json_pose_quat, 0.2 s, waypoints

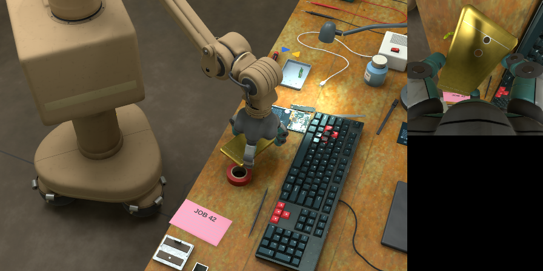R 327 -647 76, 0 0 -100, 37 -93 0, 98, tips 0 -63 120, 50 29 120, -49 28 120. Camera -65 -1401 1080, 21 62 -75, 94 -35 -2
{"arm": {"position": [0.327, -0.647, 0.076], "rotation": [0.000, -0.982, -0.190, 0.000], "gripper": 0.098, "thumb": [0.000, -0.063, 0.120], "index": [0.050, 0.029, 0.120], "middle": [-0.049, 0.028, 0.120]}}

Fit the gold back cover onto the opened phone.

{"arm": {"position": [0.342, -0.633, 0.080], "rotation": [0.000, -0.993, -0.120, 0.000], "gripper": 0.083, "thumb": [0.000, -0.054, 0.120], "index": [0.048, 0.024, 0.120], "middle": [-0.047, 0.022, 0.120]}}
